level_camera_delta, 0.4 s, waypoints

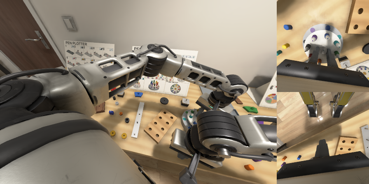R 151 385 72, 0 100 0, -90 0 44, 0. L 317 417 236, 0 100 0, -56 0 83, 26. Base. Head 40 45. Camera 1269, 0 71 71, 100 0 0

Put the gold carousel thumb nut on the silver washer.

R500500500500500500501 L500488500500500500509 B500500500
